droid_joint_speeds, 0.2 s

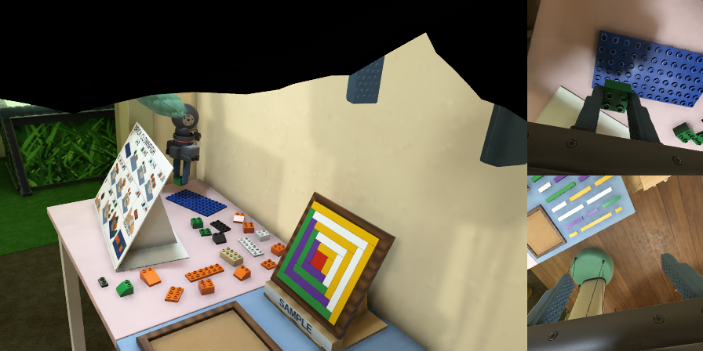R joints 65 71 -42 122 -84 115 -132, 599 -433 618, 0 0 -100, 0 -100 0, 110. L joints 71 67 -109 68 101 -58 30, 692 753 77, -9 -5 -99, 53 -85 0, 30. Torso joints 886. Base. Camera 423 -633 672, 35 86 -38, 93 -35 6

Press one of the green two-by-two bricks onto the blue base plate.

[0.00, 0.01, 0.00, 0.01, 0.00, 0.00, 0.00, 0.00, -0.21, -0.16, 0.08, -0.42, 0.17, 0.08, -0.28, 0.81, 0.001, 0.000, 0.000, 0.00]
